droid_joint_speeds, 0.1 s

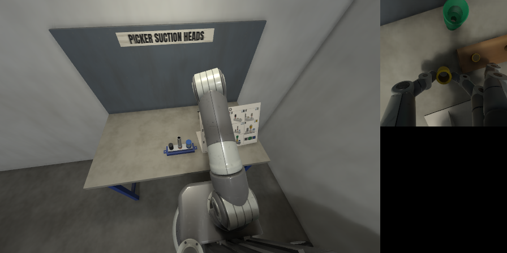R joints -10 49 -22 88 14 40 76, 730 -73 54, 21 -6 -98, -31 -95 0, 30, tips 0 -27 176, 30 105 172, 0 26 178, -30 108 169. Torso joints 776. Base. Head -7 52. Camera 15 148 819, 62 -8 -78, -12 -99 0

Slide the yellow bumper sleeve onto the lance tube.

[-0.01, -0.02, -0.01, 0.01, -0.01, 0.02, 0.00, 0.90, 0.000, 0.000, 0.000, 0.000, 0.000, 0.000, 0.000, 0.000, 0.000, 0.000, -0.026, 0.014, 0.000, 0.000, 0.000, 0.00, 0.00, 0.00]
